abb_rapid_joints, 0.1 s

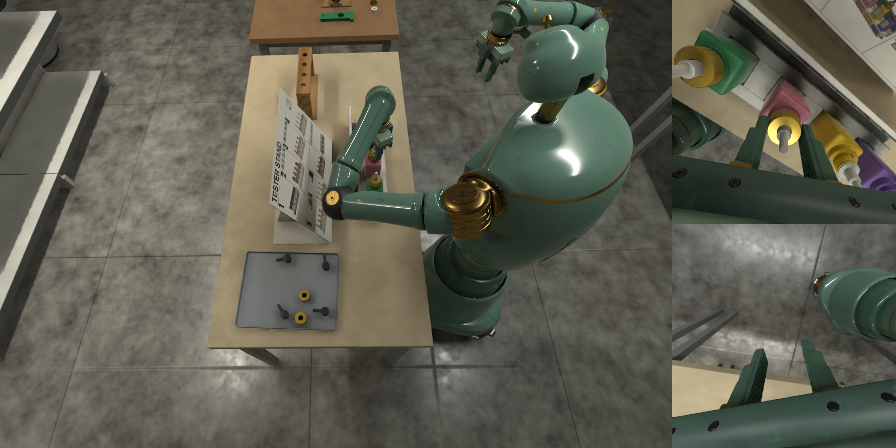R joints 93 74 -69 131 -127 129 -59, 361 -314 223, 0 0 -100, -94 35 0, 40. L joints 74 32 -61 115 136 -147 -155, 432 132 154, 0 0 -100, 94 -34 0, 35. Torso joints 304. Base. Camera -18 704 1071, 34 -30 -89, -70 -71 -3
T_ROB_R: MoveAbsJ [92.8,74.0,-68.8,130.6,-127.2,129.2,-58.6], vmax, fine, tool0;
T_ROB_R: g_MoveTo 39.7;
T_ROB_L: MoveAbsJ [73.8,31.6,-60.7,114.6,135.6,-147.3,-155.4], vmax, fine, tool0;
T_ROB_L: g_MoveTo 35.1;
Set_torso [304.0];
Set_base [0.0,0.0,0.0];

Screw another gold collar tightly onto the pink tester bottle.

T_ROB_L: MoveAbsJ [73.5,31.6,-60.2,114.2,135.7,-147.2,-155.8], vmax, fine, tool0;
T_ROB_L: g_MoveTo 49.1;
Set_base [0.0,0.1,0.0];
